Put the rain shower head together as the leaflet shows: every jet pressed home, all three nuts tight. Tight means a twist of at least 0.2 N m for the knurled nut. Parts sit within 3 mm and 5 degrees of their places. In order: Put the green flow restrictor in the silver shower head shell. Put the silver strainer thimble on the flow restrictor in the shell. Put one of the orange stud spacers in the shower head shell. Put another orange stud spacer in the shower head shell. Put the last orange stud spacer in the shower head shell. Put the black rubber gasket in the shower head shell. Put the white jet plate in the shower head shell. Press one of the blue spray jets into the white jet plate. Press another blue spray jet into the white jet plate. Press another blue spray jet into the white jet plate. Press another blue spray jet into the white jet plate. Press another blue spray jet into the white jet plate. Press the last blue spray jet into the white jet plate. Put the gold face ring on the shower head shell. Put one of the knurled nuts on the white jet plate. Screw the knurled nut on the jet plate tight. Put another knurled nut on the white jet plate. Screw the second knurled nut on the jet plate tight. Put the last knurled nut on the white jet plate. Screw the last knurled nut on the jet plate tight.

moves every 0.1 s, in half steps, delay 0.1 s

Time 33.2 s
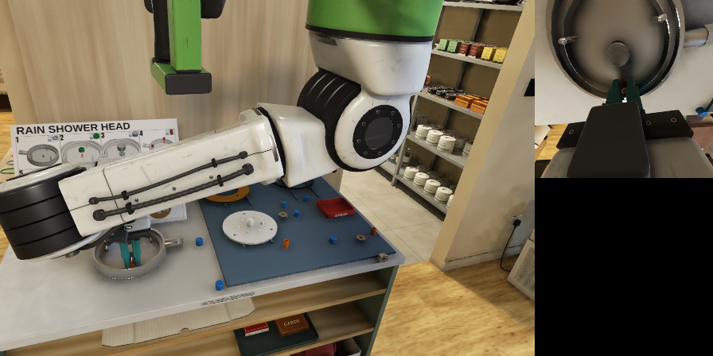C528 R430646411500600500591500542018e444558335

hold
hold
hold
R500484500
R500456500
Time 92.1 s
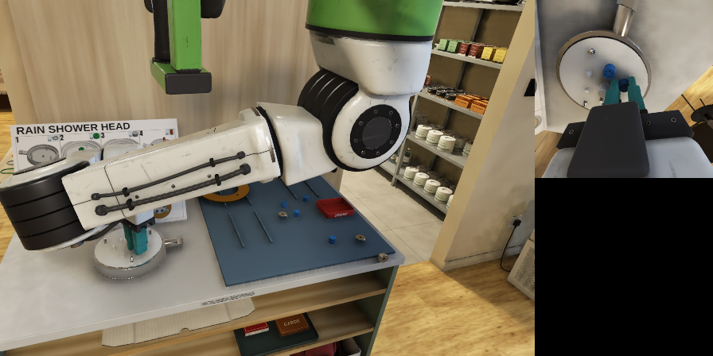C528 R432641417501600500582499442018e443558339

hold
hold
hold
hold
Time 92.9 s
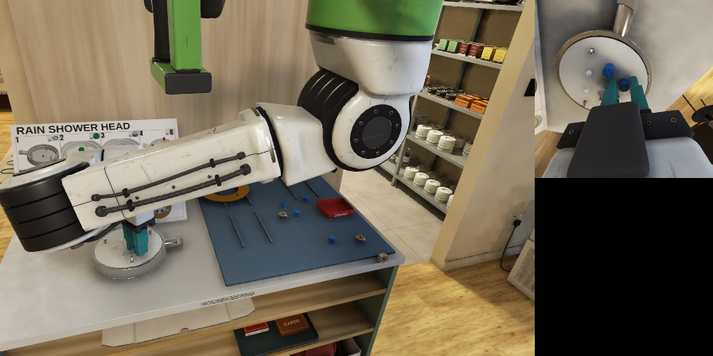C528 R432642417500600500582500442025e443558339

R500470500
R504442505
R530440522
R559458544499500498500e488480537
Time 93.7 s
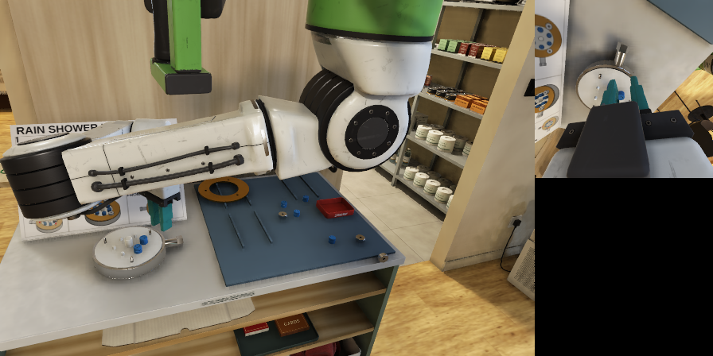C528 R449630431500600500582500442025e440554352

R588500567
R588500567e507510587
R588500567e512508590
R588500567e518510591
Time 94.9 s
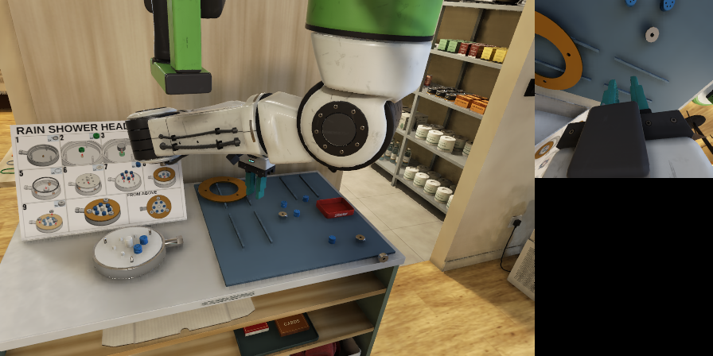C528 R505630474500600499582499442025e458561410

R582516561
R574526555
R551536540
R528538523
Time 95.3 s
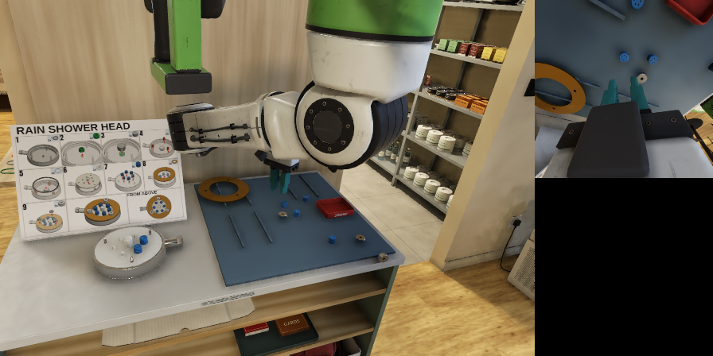C528 R521634487500600499582499442025e472563423

R512526508
hold
hold
hold
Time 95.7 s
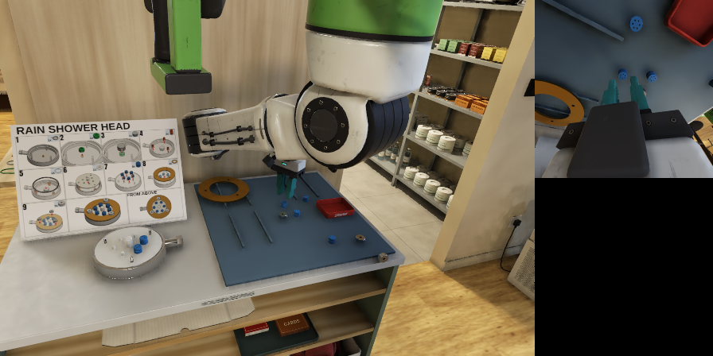C528 R524639489500600500582500442025e474565424

R500520503500500500509
R500542506
R501548504
R500538503
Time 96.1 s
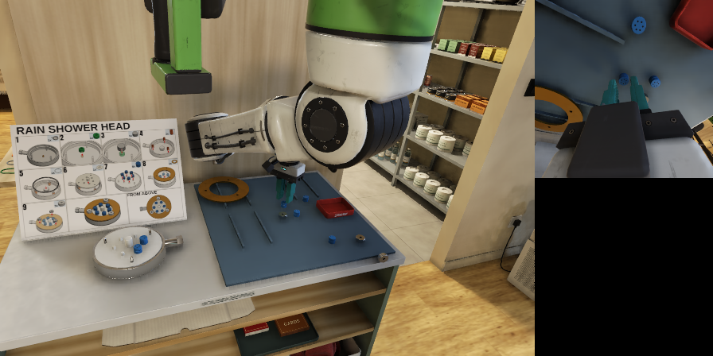C528 R524644489500600499582499442025e475568424

R500522500
hold
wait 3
R500498500500500500475
Re497492503
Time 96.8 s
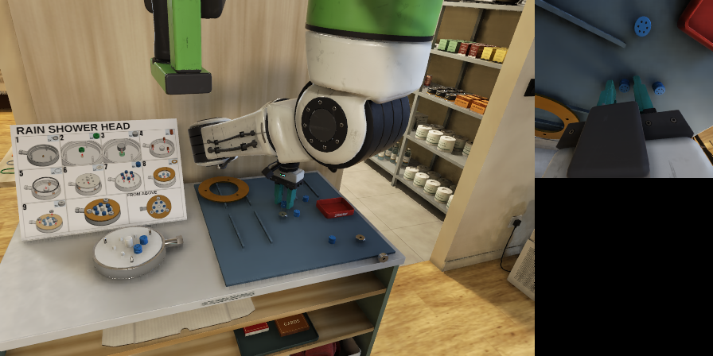C528 R524648490500600500582500442034e477570424

hold
hold
hold
hold
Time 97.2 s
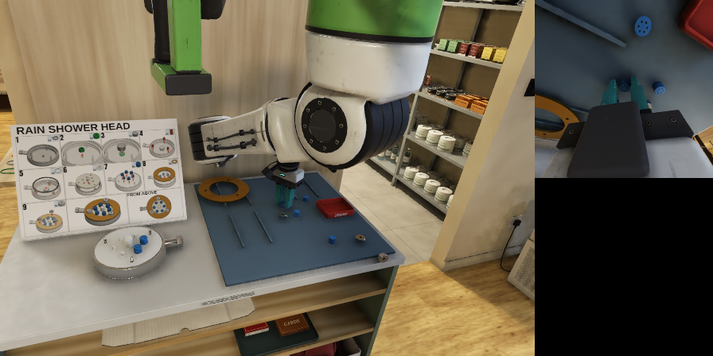C528 R524648490500600500582500442018e477569424

hold
hold
R499484498
R499458498
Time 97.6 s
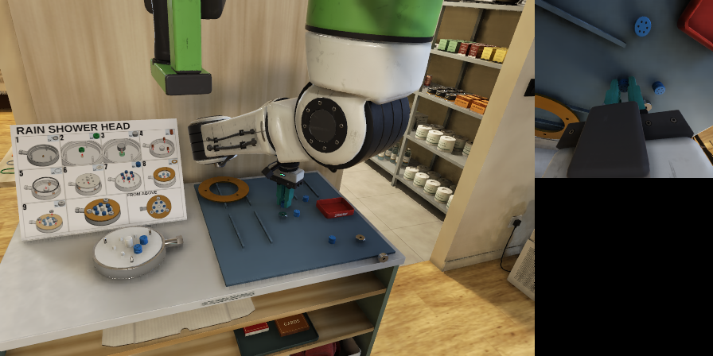C528 R524647489500600500582500442017e476569424

R484436490
R459432475
R433444460e436470455
R418466452e433478442
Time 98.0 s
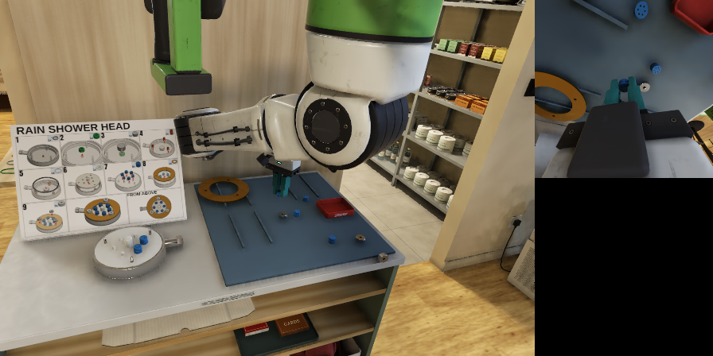C528 R516634485500600500582500442017e467563419

R411482447e435486432
R407494445e440494425
R406496447e446494423
R407500445e451494423
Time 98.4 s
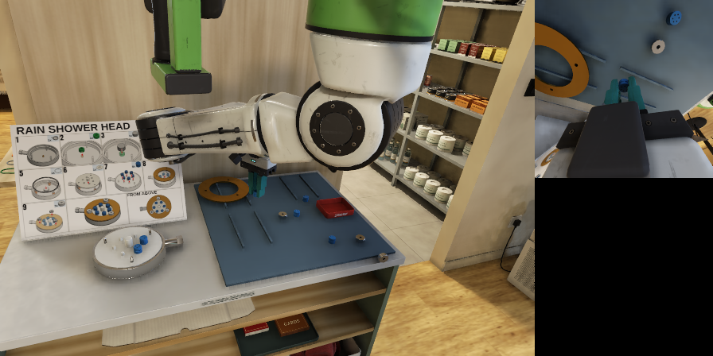C528 R499632475500600500582500442017e457561407

R409500444e456490422
R407500445
R407498445
R409500447
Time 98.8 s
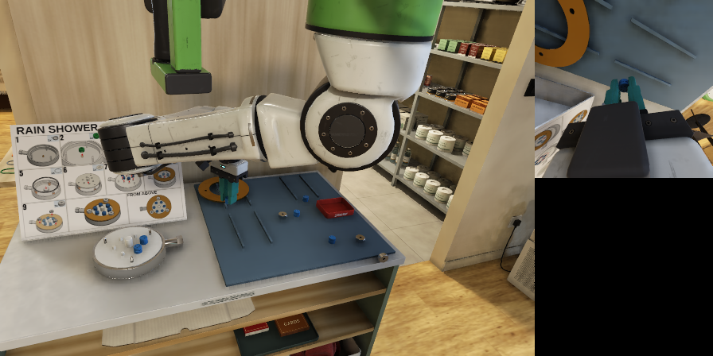C528 R477632462500600500582500442017e445560386

R409500447e475488426
R407500445e479486428
R407498445e484488429
R407500445e488490434
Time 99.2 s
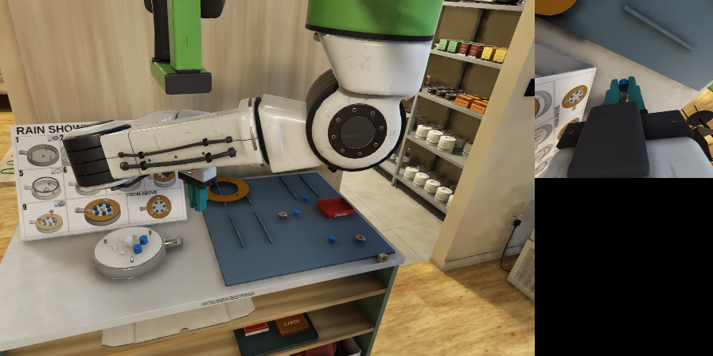C528 R457632450501600500582499442017e441557370

R407500445e490490437
R407500445e494492441
R411502447e497492447
R414508450e499496456
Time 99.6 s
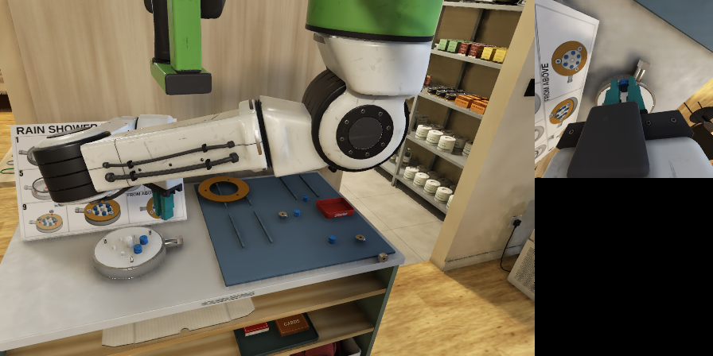C528 R440632440501600500582499442017e440556360

R429514458e501502467
R450520470e503506479
R470518481
hold
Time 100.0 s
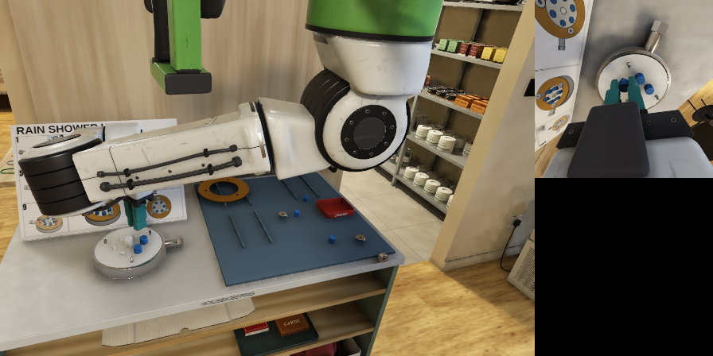C528 R426636431501600500582499442017e440556353

R497502497
hold
hold
R498508501
R498516501
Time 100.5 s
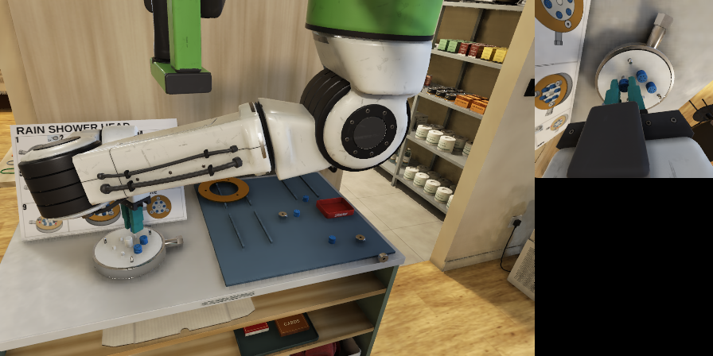C528 R425636431500600500582500442017e440557353

R500518500
R500514500
R501512502
R501512502
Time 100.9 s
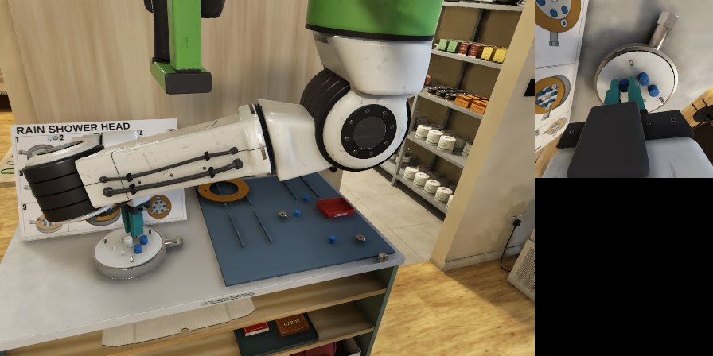C528 R425640431500600500582499442017e441559353

R500514500
R500512500
R500510500
hold
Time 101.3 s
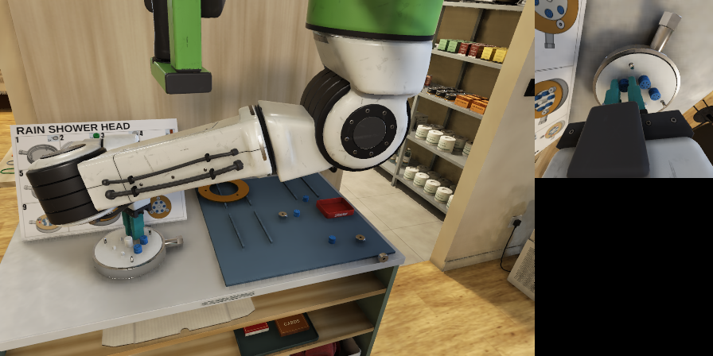C528 R425642431500600500582499442017e441560354

hold
R500502500
R500496500
R500494500
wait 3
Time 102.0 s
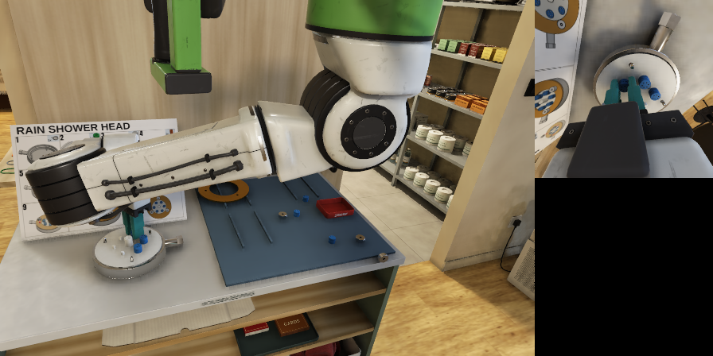C528 R425641431500600500582499442017e441560353

R500500500500500500515
R500502500500500500508
hold
hold
hold
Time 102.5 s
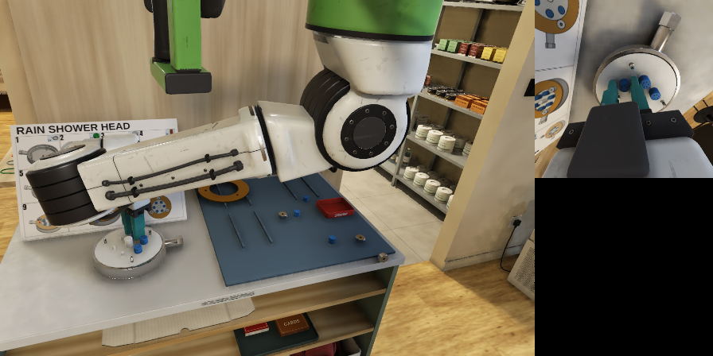C528 R425642431501600500582499442025e441560353

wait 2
R500470500
R507442502
R536440514e490466501
R570458529e492474518
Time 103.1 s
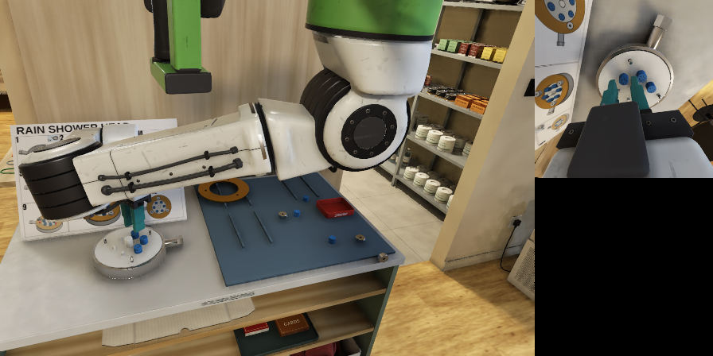C528 R428633432500600500582500442025e440555353

R592476539
R599490541
R603496543
R603498543e505508554
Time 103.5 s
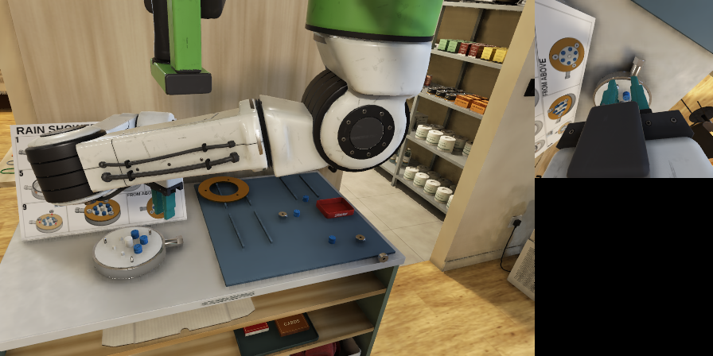C528 R449629441500600500582500442025e440555360

R603500543e507508560
R603500543e511512565
R605500544e514514568
R603500543e519512576
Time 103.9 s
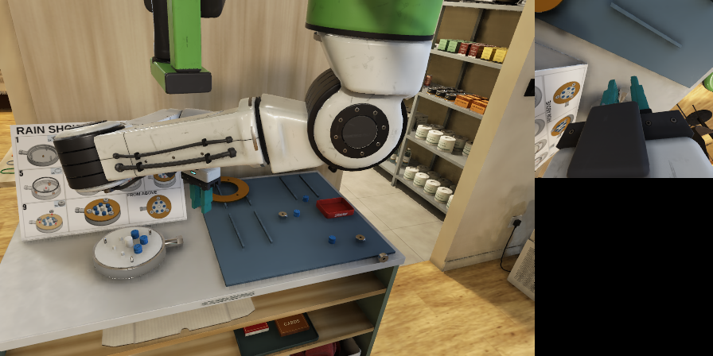C528 R471630450500600500582500442025e442557374

R603500543
R603498543
R603498543
R603500543e538510583
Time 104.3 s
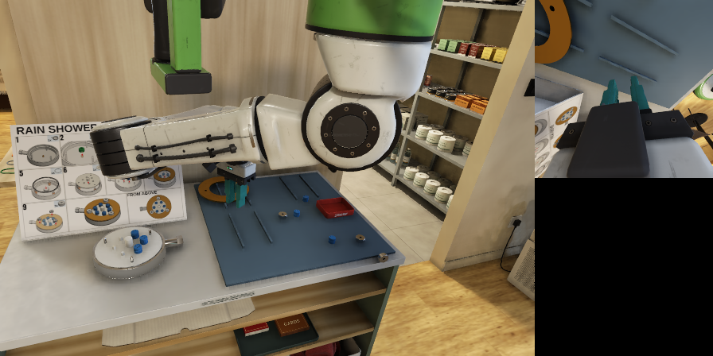C528 R493629460500600500582500442025e448561391

R603500543
R603500543
R603502543
R601506542e563508578
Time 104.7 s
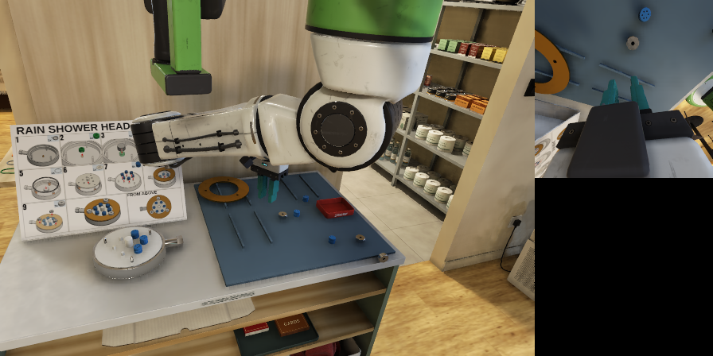C528 R515630469500600499582499442025e458563409

R595516539e565508571
R587526536
R561536524
R533538514
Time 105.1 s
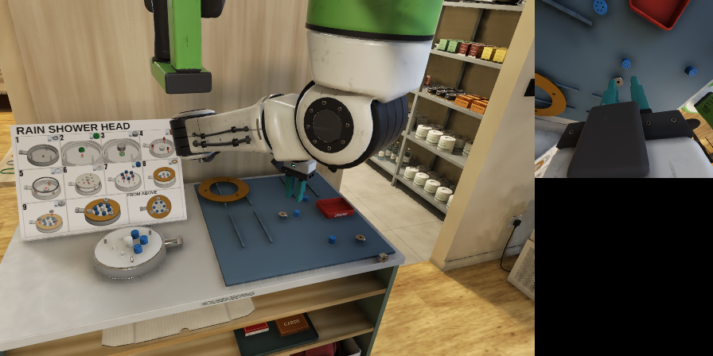C528 R532635476500600499582499442025e471566421

R512526505
hold
R500500500
hold
R500504500501500502509
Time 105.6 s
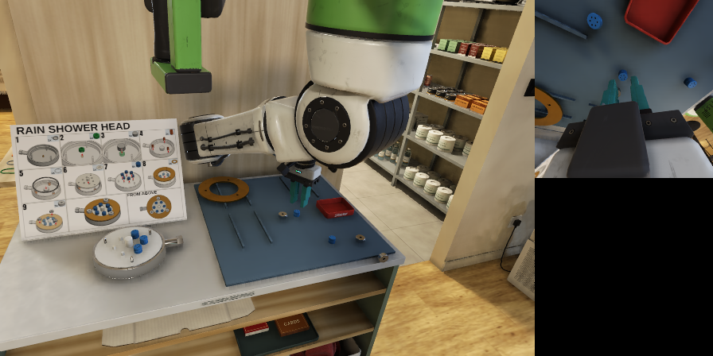C528 R534639477500600500582500442025e473568422

R498522501
R498540501500500500500
R498546501
R500538500
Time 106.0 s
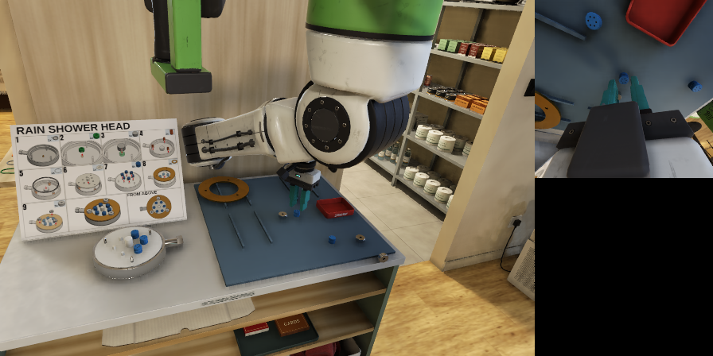C528 R533643477500600500582500442025e474570421

R499522498
hold
hold
hold
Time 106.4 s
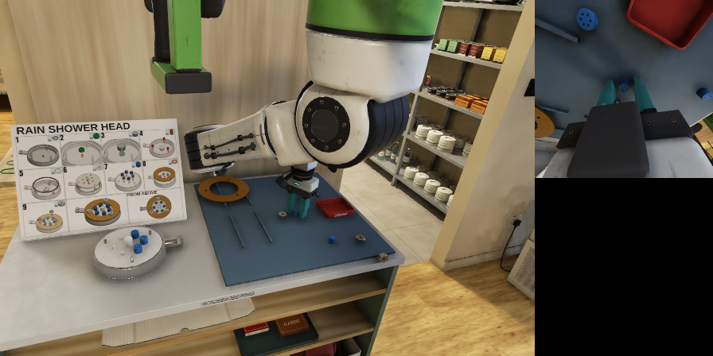C528 R533648477500600500582500442034e475573421

hold
hold
R500498500500500500475
hold
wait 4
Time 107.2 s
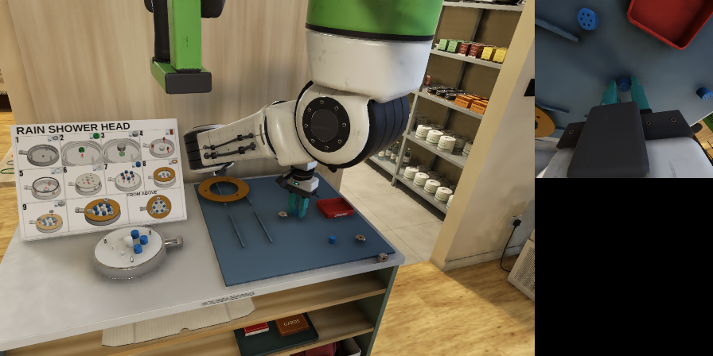C528 R533648477500600500582500442021e475573421

hold
hold
R500484500e494486505
R500458500
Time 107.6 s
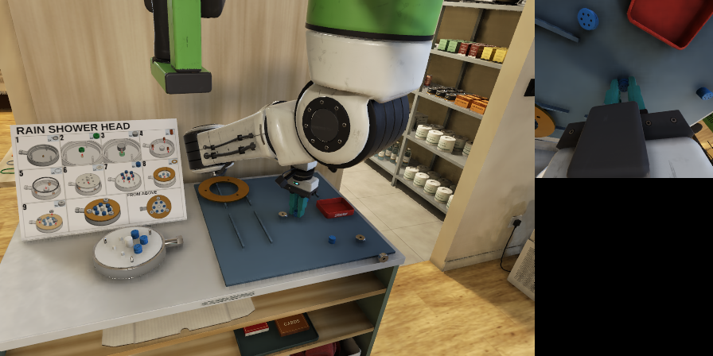C528 R533647477500600500582500442018e475572421

R483438493
R456432480
R428444470
R411464461e433474442
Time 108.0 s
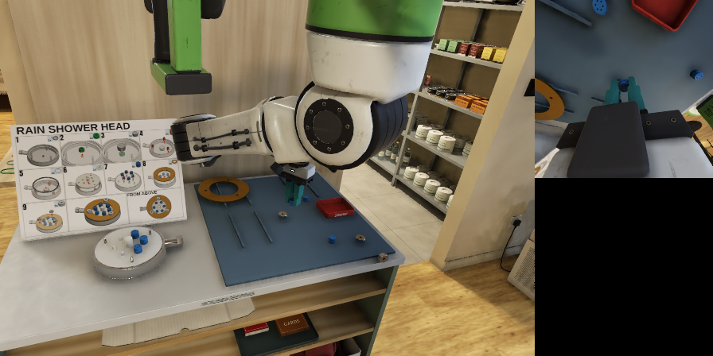C528 R525634474500600501582500442018e466566416

R404482457e435480432
R401492456e440484425
R402498458
R402500458
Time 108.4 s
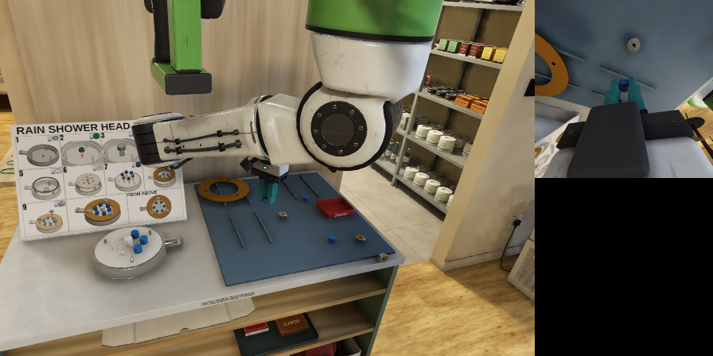C528 R507632466500600500582500442018e455563405

R402500458
R401500459e461484422
R399500458e467482425
R401500456e472484426
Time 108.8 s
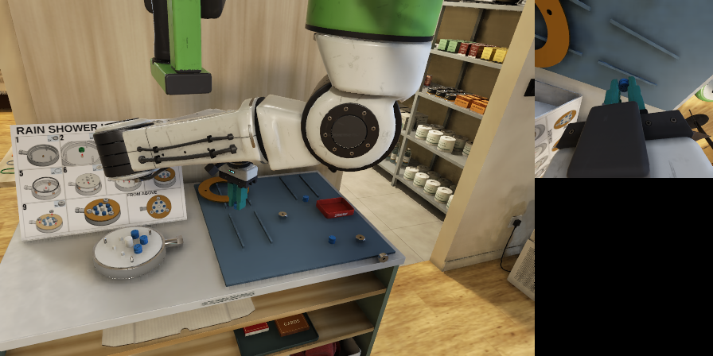C528 R483632456500600500582500442018e445560383

R402498458e478486426
R402498458e482486431
R399500458e485484434
R401500456
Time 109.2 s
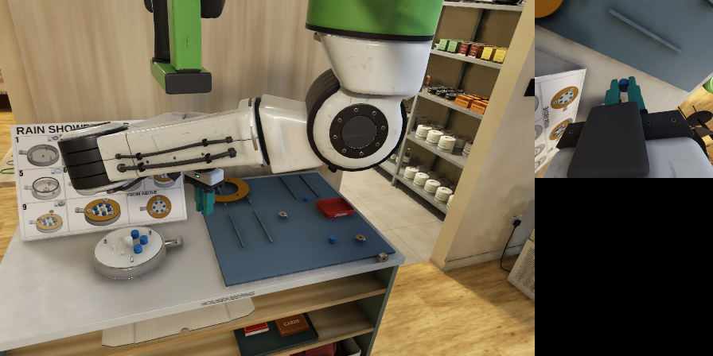C528 R462632447500600500582500442018e441557368

R399498458
R402500458
R402500458
R402500458e497488460
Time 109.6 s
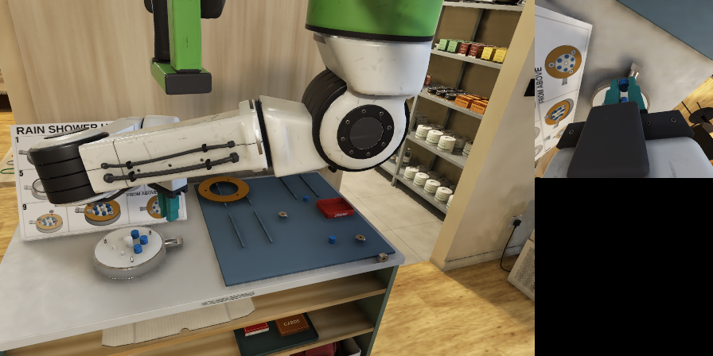C528 R441632437500600500582500442018e440556356

R404504459e498488467
R408508461e500496476
R424514468e503504482
R445520476e503508492
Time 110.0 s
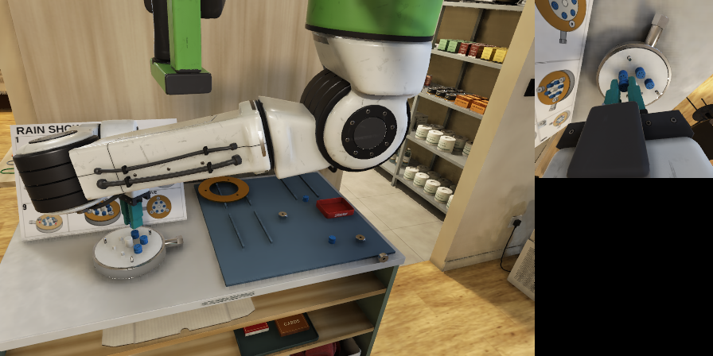C528 R422634429501600500582500442018e440555351

R467518486
hold
R499502498
hold
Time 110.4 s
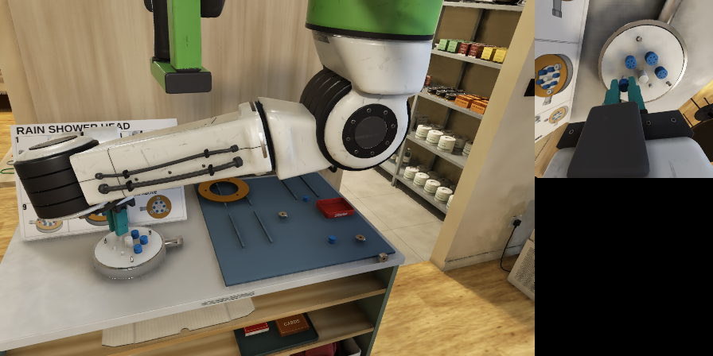C528 R417636427500600500582500442018e440556351

hold
hold
hold
R503498503
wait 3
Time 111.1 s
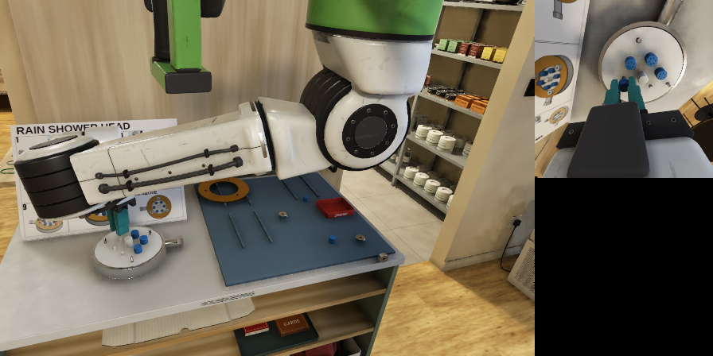C528 R418636428500600500582500442018e440556351

R500508500
R501518502
R501520502
R500514500
R499512498
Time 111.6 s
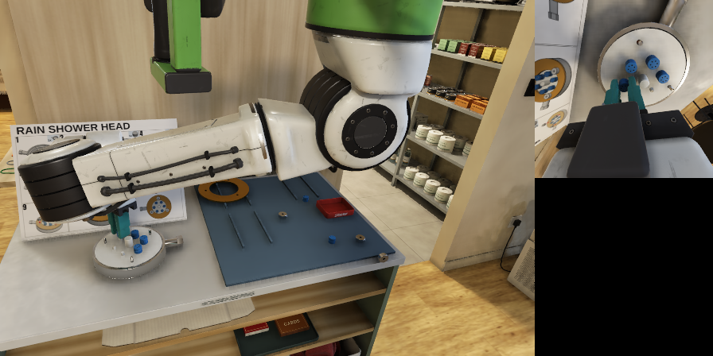C528 R418639428500600500582500442018e441558352

R500512500
R500518500
R500524500
hold
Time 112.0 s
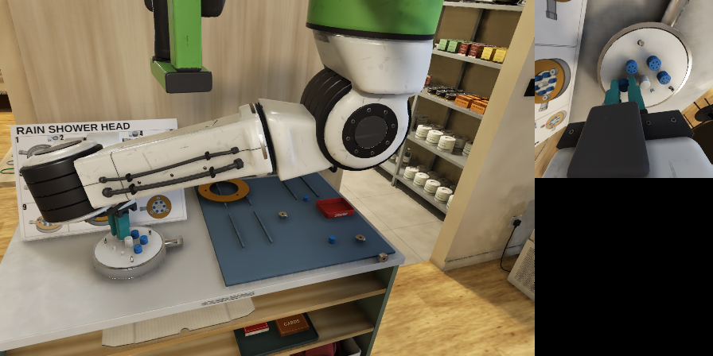C528 R418640428500600500582500442018e441558352

hold
R499518496
hold
hold
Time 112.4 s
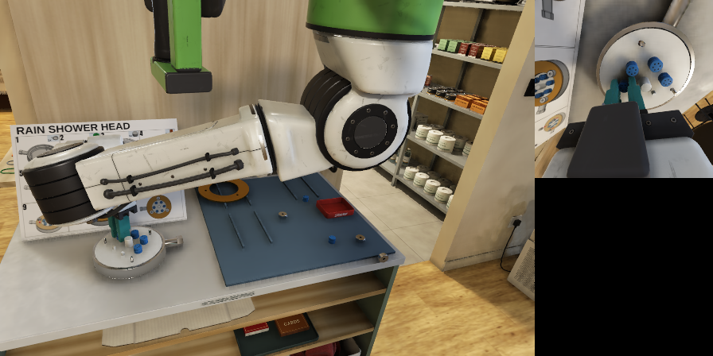C528 R418642428500600500582500442018e441559352

R500500500
R502494499
R502492499
hold
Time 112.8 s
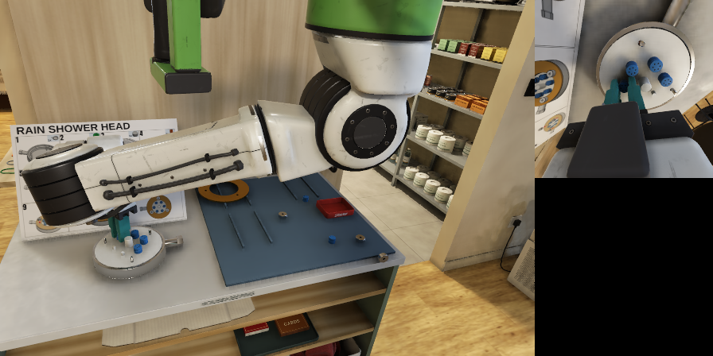C528 R418641428500600500582500442018e441559352

R499498498
hold
hold
R500496500
R500494500
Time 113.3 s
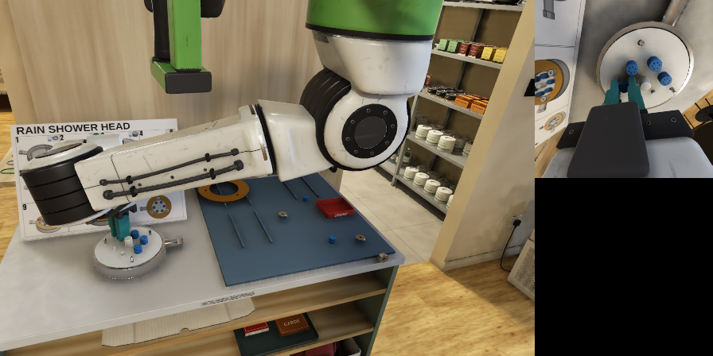C528 R418641428500600500582500442018e441559352

hold
hold
hold
R500484500
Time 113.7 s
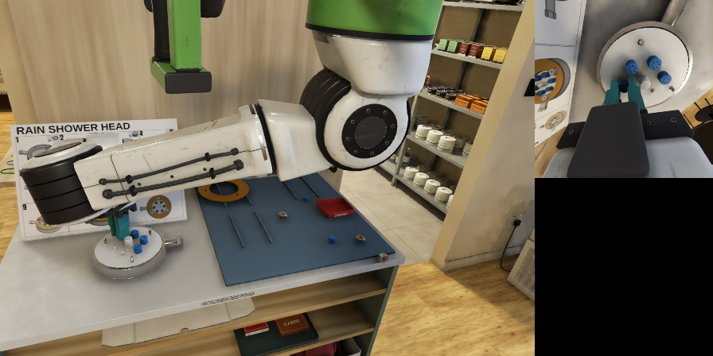C528 R418640428500600500582500442018e441558352

R500472500
R500478500
hold
hold
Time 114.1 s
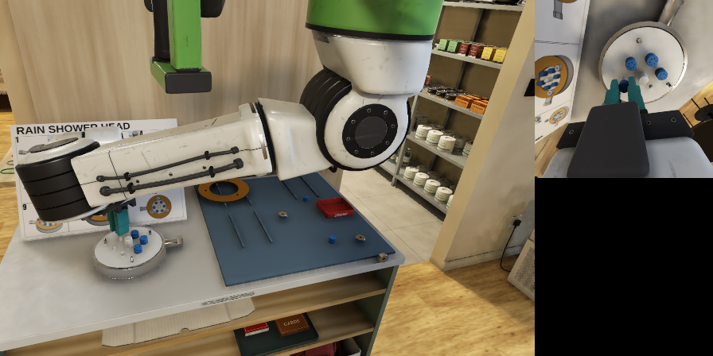C528 R418636428500600500582500442018e440557351

R500502500510500494500
R500504500519500486500e509520468
R500506500525500483500
R501506502524500485500
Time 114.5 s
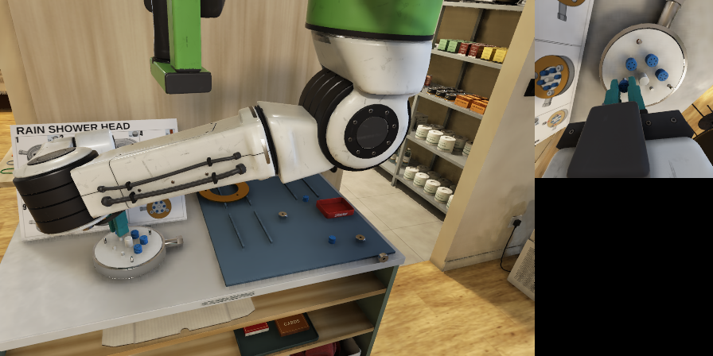C528 R418637428508599511582500442018e442560346

R500504500515500490500
hold
hold
hold
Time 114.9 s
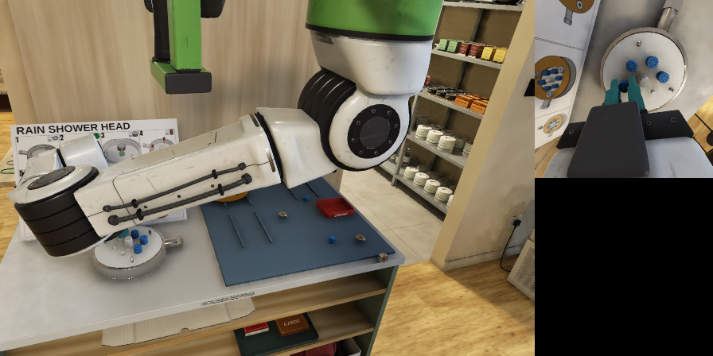C528 R418638428512598518582500442018e444563344

hold
R502504499
R502508499
R502512499
R500510500
R500508500
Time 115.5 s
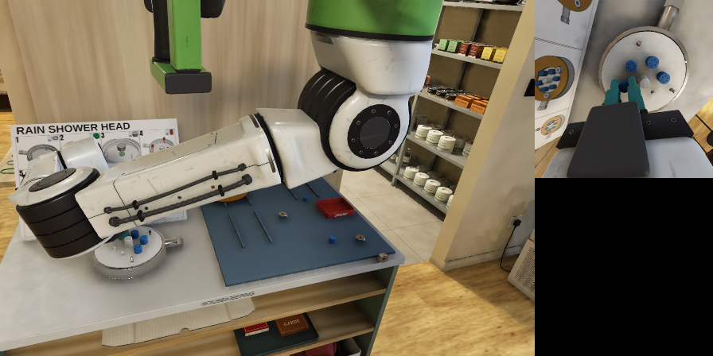C528 R418640428512598518582500442018e444564344

R500508500
hold
hold
hold
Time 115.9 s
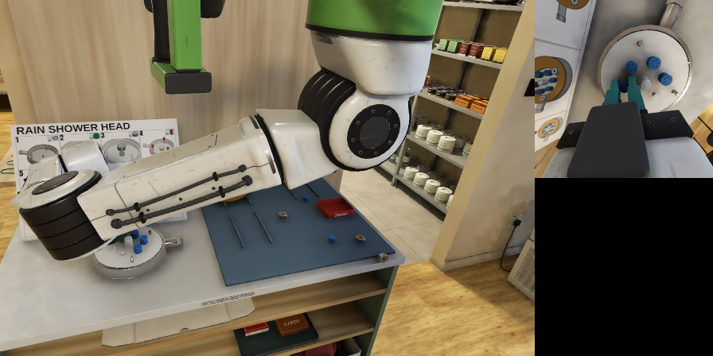C528 R418641428512598518582500442018e444565344

hold
R502502499
R502506499
R500510500
R500510500
hold
